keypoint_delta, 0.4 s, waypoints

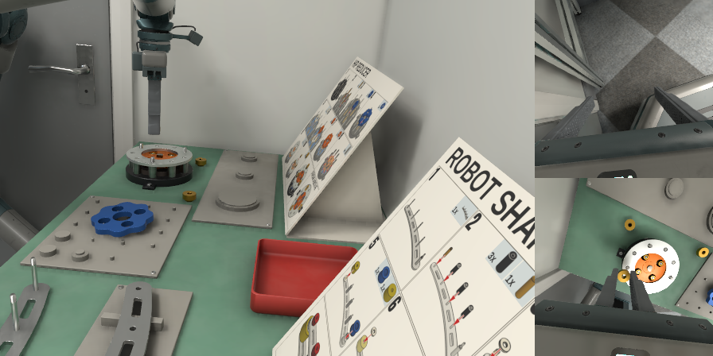R -226 279 1022, -1 100 -1, 21 0 -98, 24. L -389 920 1063, 44 89 -12, -25 -1 -97, 128. Camera 1218, 3 35 94, 100 -8 0

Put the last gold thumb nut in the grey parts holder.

R540521556511499478492500525 L499500500501500500501500500
